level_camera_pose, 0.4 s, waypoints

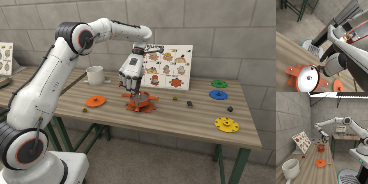R -49 483 806, -8 99 7, -40 3 -92, 6, tips 21 47 176, 22 86 178, 9 62 105, -14 57 94, -31 55 84. Base. Camera 627, -4 52 86, 100 7 0
R488621451492599507460503408006t500500500i500500500m500500500r500500500l500500500 B500500500

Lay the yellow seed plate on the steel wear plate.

R488619451491599506459502409007r500501499l501500500
